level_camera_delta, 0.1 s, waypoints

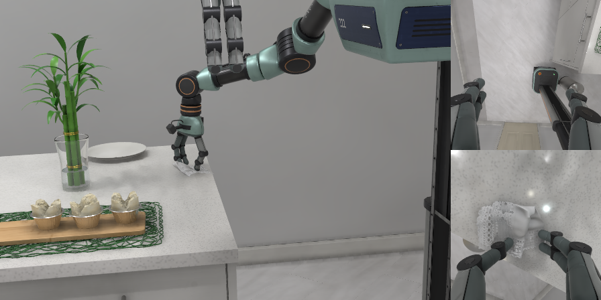R -121 487 1734, -7 100 5, -72 -8 68, 40, tips 0 -29 145, 12 28 146, -12 29 146. L -12 72 738, 0 100 0, -12 0 99, 126, tips 0 75 145, 12 -74 147, -12 -74 147. Camera 1415, -1 25 97, 100 4 0

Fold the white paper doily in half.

R496505503497501497512t500492501i500505500m500504501 L499500502
